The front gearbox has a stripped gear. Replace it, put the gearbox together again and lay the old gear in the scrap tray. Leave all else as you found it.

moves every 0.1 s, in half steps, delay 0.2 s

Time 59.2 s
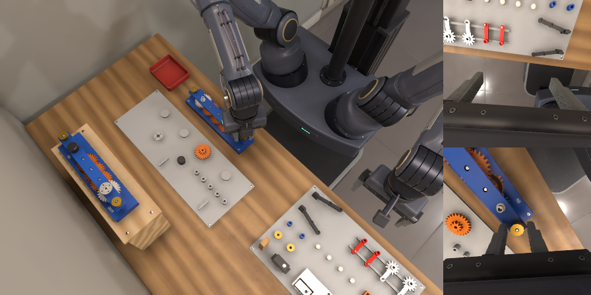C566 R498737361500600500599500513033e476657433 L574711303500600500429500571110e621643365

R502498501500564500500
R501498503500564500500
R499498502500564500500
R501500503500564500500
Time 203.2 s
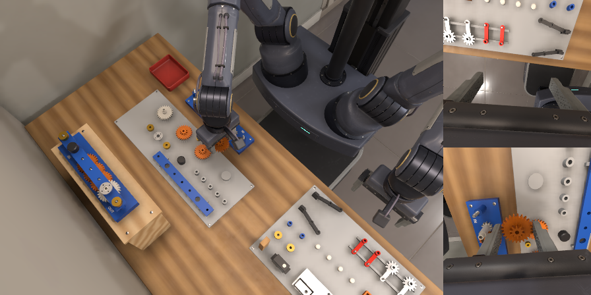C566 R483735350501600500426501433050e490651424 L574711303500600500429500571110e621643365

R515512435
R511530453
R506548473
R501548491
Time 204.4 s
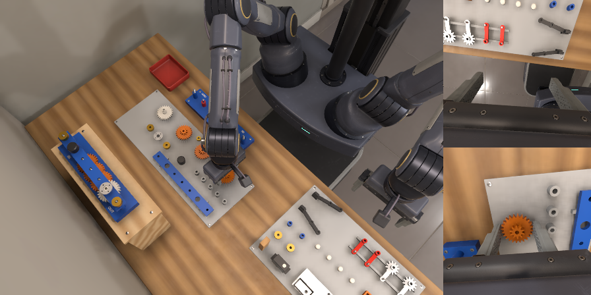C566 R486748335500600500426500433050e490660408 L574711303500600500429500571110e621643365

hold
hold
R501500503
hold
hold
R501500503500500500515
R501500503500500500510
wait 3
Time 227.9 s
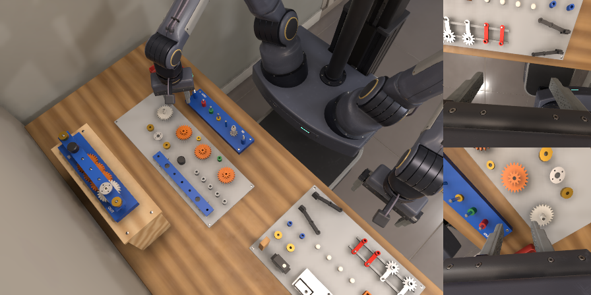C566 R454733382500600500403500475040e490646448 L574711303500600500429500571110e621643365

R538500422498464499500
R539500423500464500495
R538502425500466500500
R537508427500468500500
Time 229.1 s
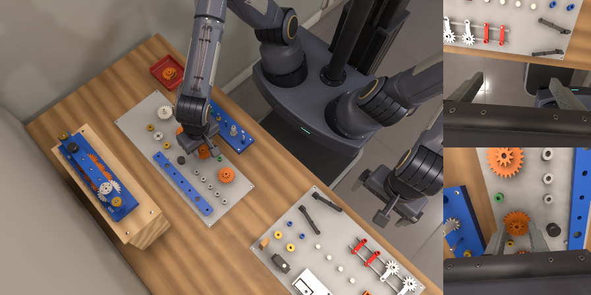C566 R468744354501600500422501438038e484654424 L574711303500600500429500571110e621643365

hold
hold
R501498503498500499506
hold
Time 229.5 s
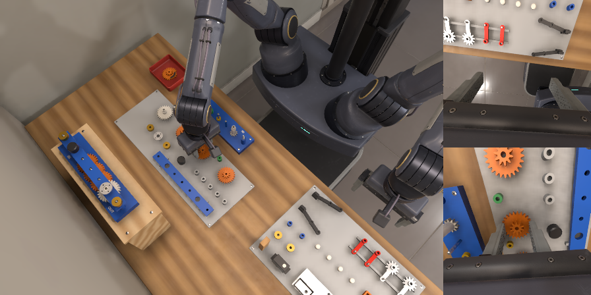C566 R468745354500600500422500438034e484654424 L574711303500600500429500571110e621643365

hold
hold
R500502500
R502504501500500500483
hold
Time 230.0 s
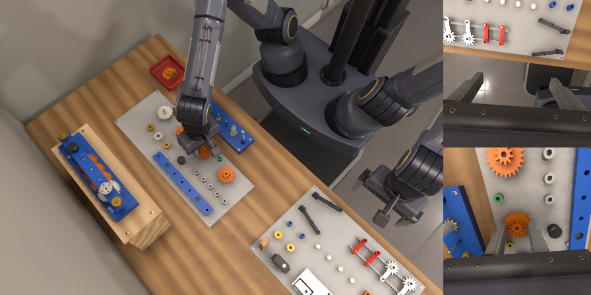C566 R468745354500600499422500438034e484654424 L574711303500600500429500571110e621643365

hold
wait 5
R500486500
R501470503
R506454510500498500500
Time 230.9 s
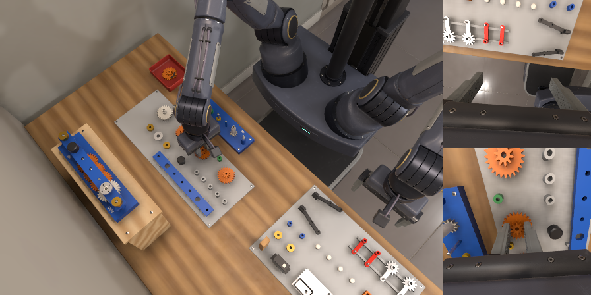C566 R468745354500600499422500438022e484654424 L574711303500600500429500571110e621643365

R512448519500496500500
R521452531500494500500
R527460541500492500500
R531466546500490500500
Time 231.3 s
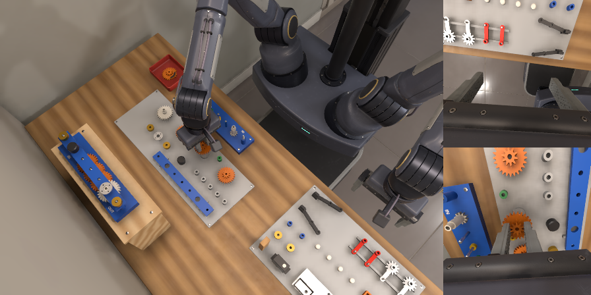C566 R470736356500600499423500436022e487651430 L574711303500600500429500571110e621643365

R533472547500492500500
R538484547
R542494547
R543502546
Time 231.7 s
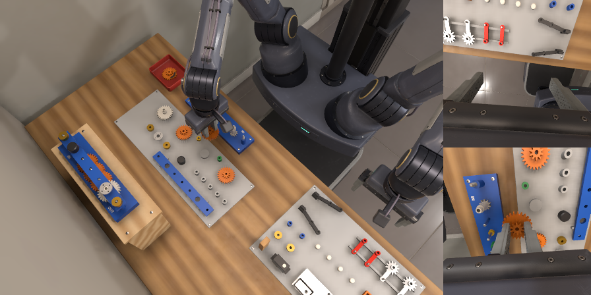C566 R477730365500600499427499432022e491646440 L574711303500600500429500571110e621643365

R539506541
R526510527
R514514512
R504516505
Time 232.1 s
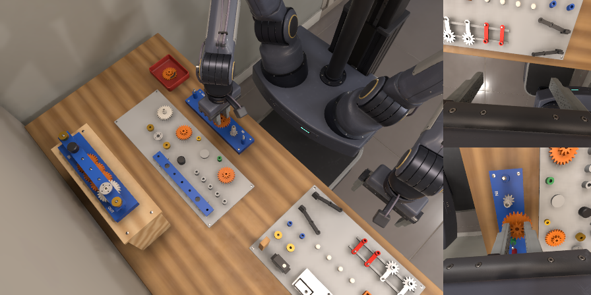C566 R485731374500600499427499432022e494644447 L574711303500600500429500571110e621643365

R502514504
R501508503
R499504502
hold
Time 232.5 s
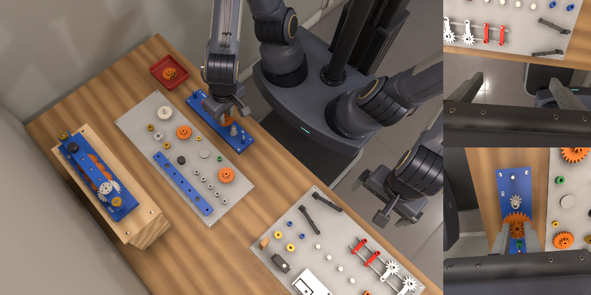C566 R486734375500600499427500432022e494645447 L574711303500600500429500571110e621643365

hold
R502498501
hold
R502500501500498500500
R502502501
R503502502
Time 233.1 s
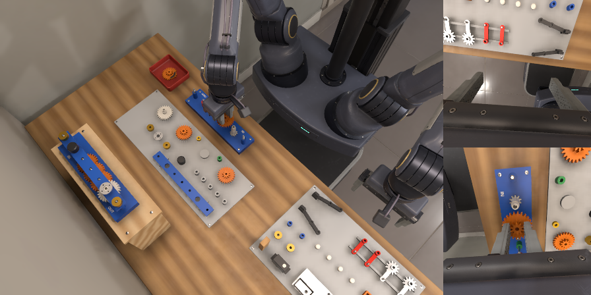C566 R486734375500600499427500432022e494645446 L574711303500600500429500571110e621643365

R503502502
hold
R502502501
R499504502
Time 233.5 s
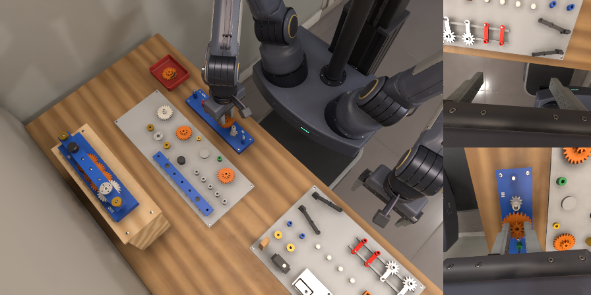C566 R486735375500600499427500431022e494645446 L574711303500600500429500571110e621643365

R499506502
R501506503
R502506501
R502506501
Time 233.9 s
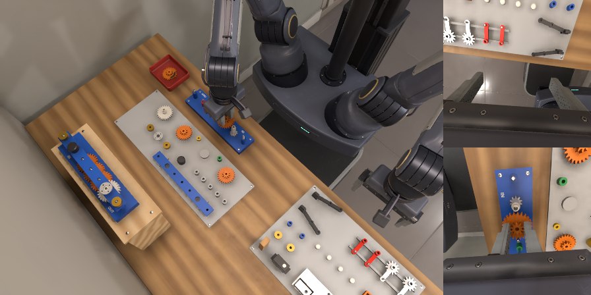C566 R486736374500600499427500431022e494645446 L574711303500600500429500571110e621643365

R502506501
R501506503
R502506501
R502506501
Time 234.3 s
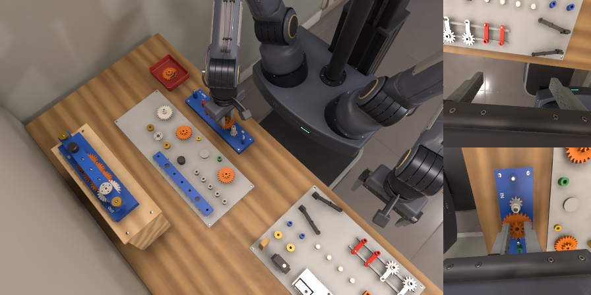C566 R486737374500600499427500431022e493645445 L574711303500600500429500571110e621643365

R502506501
R502506501
R502506501
R502506501
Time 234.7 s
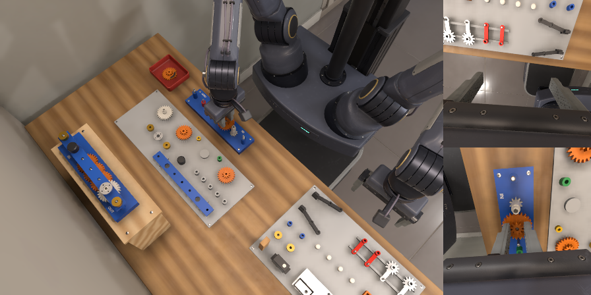C566 R486739374500600499427500431022e493645444 L574711303500600500429500571110e621643365

R502506501
R502506501
R502506501
R502506501
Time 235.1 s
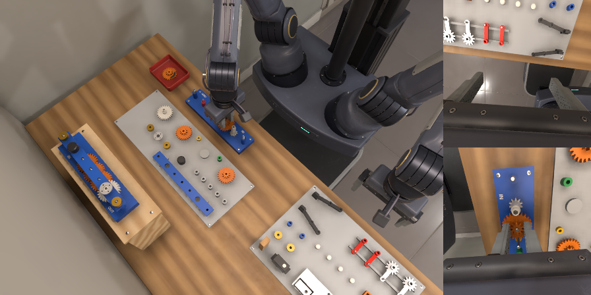C566 R486740374500600500427500431022e493645444 L574711303500600500429500571110e621643365

R502506501
R502506501
R502506501
R502506501
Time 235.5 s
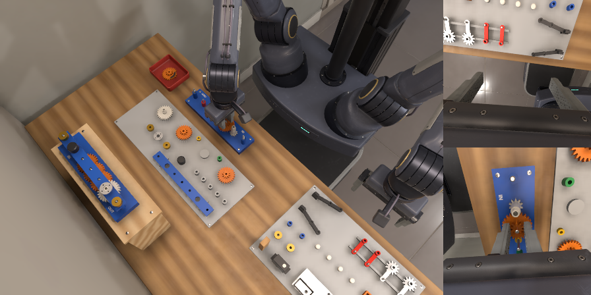C566 R486742374500600500427500431022e492646443 L574711303500600500429500571110e621643365

R502506501
R502506501
R502508501
R502506501
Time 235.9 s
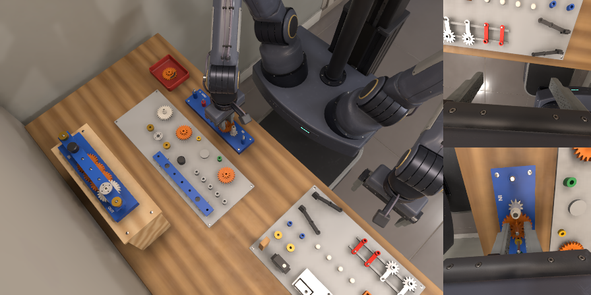C566 R486743374500600500427500431022e492646442 L574711303500600500429500571110e621643365

R502504501
hold
hold
R502498501
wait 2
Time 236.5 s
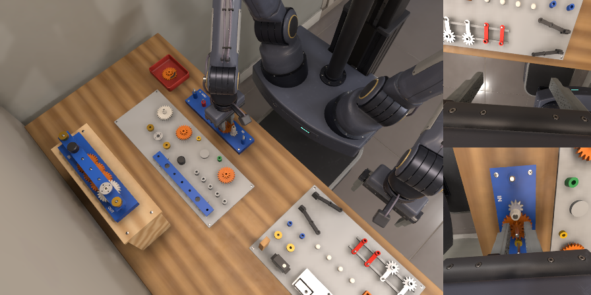C566 R486744374500600499427500431022e492646442 L574711303500600500429500571110e621643365

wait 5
R501498503500500500515
R501498503500500500510
hold
hold
hold
hold
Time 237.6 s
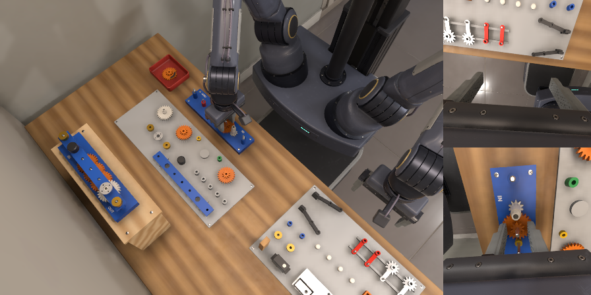C566 R486744375500600500427500431037e492646442 L574711303500600500429500571110e621643365

hold
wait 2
R502482501
R503462499
R500444496
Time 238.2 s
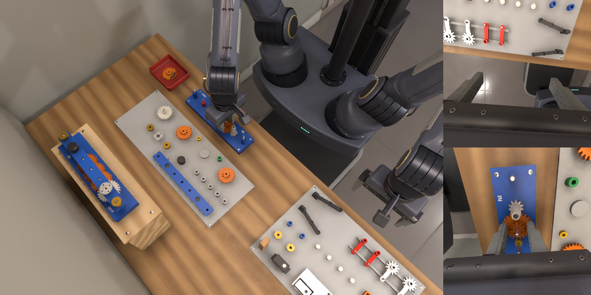C566 R486744375500600500427500431032e492646443 L574711303500600500429500571110e621643365

R496442486500500500496
R489456463500502500500
R482480443500504500494
R483504433
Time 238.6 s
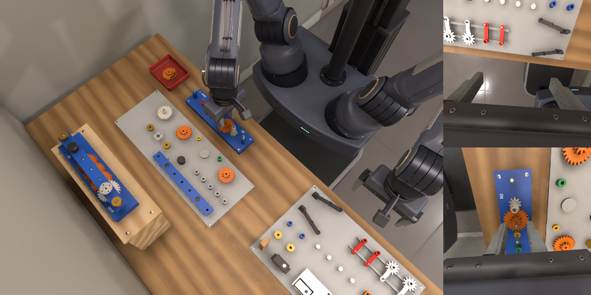C566 R486733372500600499427500431031e493645443 L574711303500600500429500571110e621643365

R487516426500502500500
R491522428
R492526431
R494540450
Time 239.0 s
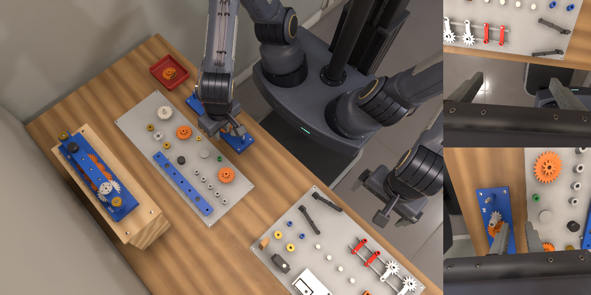C566 R482734358500600500426500433026e490650429 L574711303500600500429500571110e621643365

R496552470498500499503
R497550489
R498536499
R501524503499500502500
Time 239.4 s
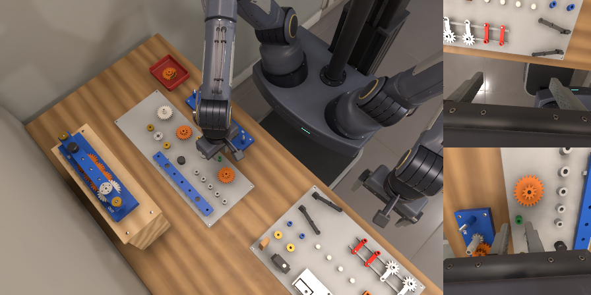C566 R481743348501600500426501433026e487654420 L574711303500600500429500571110e621643365

R501516503499500502503
R501508503500500500496
R501502503500500500500
hold
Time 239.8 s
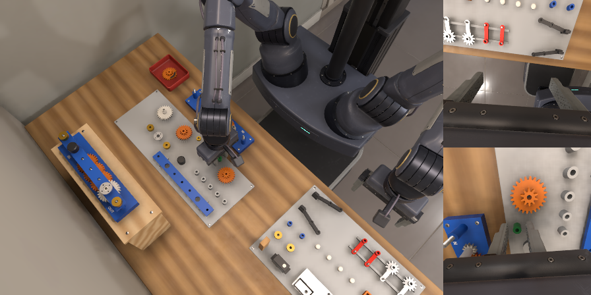C566 R481748348500600500426500433029e487655419 L574711303500600500429500571110e621643365

R501500503500500500506
R499500502
hold
hold
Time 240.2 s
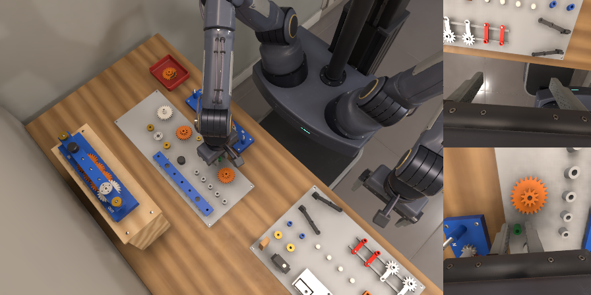C566 R481748348500600500426500433025e487655418 L574711303500600500429500571110e621643365

hold
R501498503500500500495
R500498504500500500485
hold
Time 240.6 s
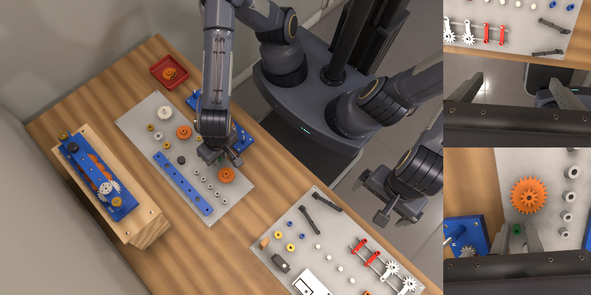C566 R481748348501600500426500433020e487655418 L574711303500600500429500571110e621643365

R501498503
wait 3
R501482503
R501466503
R500454507
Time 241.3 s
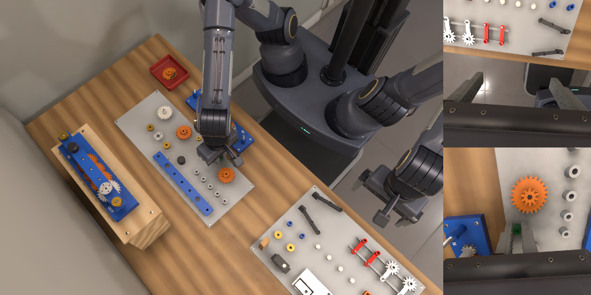C566 R481748348501600500426501433013e487655419 L574711303500600500429500571110e621643365

R501452519
R502460536
R503468550
R503474559
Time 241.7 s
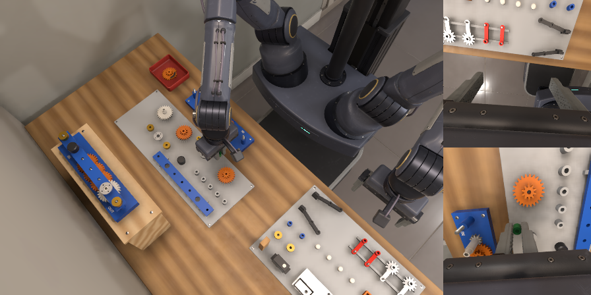C566 R481739351501600500426500433013e488652425 L574711303500600500429500571110e621643365

R505476560500500500500
R506478561
R510482559
R517490558
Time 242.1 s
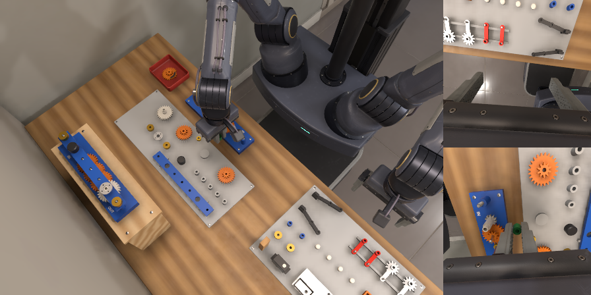C566 R482733364500600499426500433013e491647437 L574711303500600500429500571110e621643365

R520500553
R517506538
R511510520
R505512507
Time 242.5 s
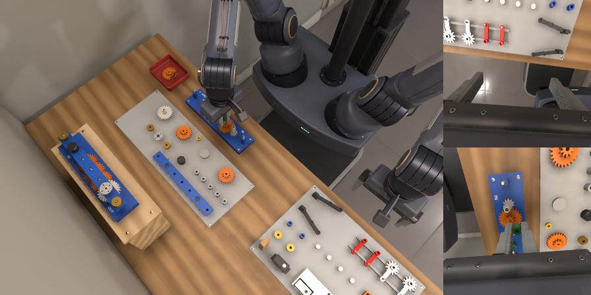C566 R485733373500600500426500433013e494645446 L574711303500600500429500571110e621643365

R502512504
R502508501
R502504501
hold
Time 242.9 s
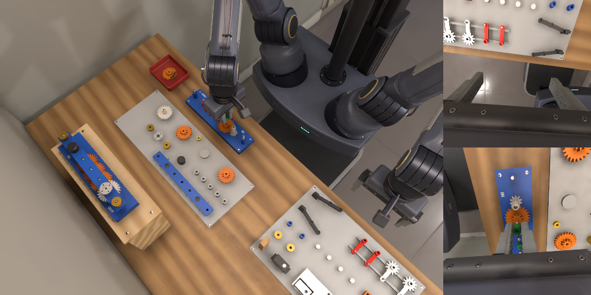C566 R486735375501600500426500433013e494645446 L574711303500600500429500571110e621643365

hold
R499500502
R499502502
R500504500
hold
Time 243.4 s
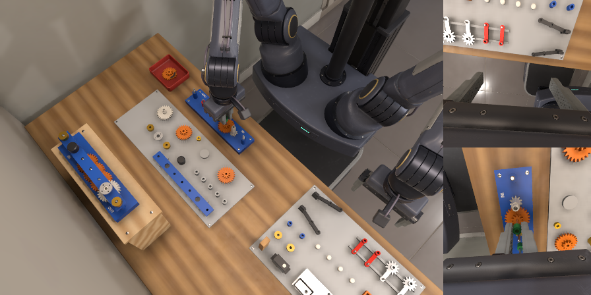C566 R486736375500600500426500433013e493645446 L574711303500600500429500571110e621643365

hold
R501502503
R501504503
R501506503
R502506501
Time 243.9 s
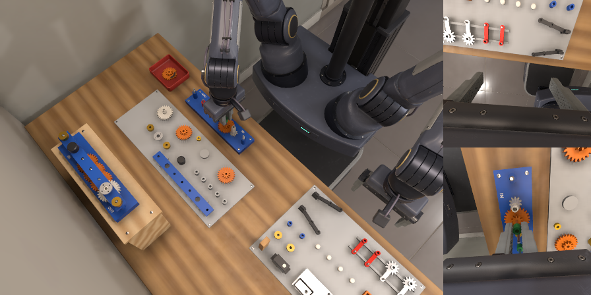C566 R486737375500600500426500433013e493645445 L574711303500600500429500571110e621643365

R502506501
R500506500
R499506502
R501506503
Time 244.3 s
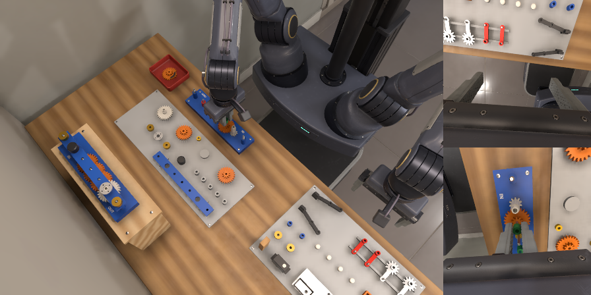C566 R486738374500600500426500433013e493645444 L574711303500600500429500571110e621643365

R501506503
R501506503
R501506503
R502506501
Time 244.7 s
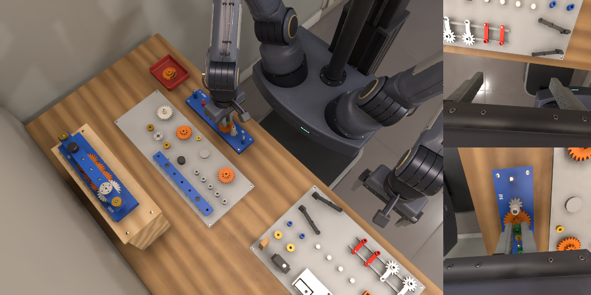C566 R486740374500600500426500433013e493645444 L574711303500600500429500571110e621643365

R502506501
R499506502
R499506502
R501504503
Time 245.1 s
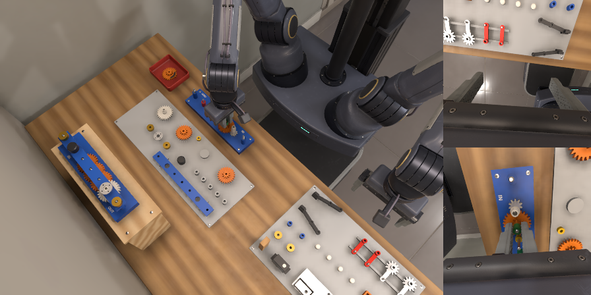C566 R486741374500600500426500433013e492646443 L574711303500600500429500571110e621643365

R501502503
hold
hold
R502500501500500500514
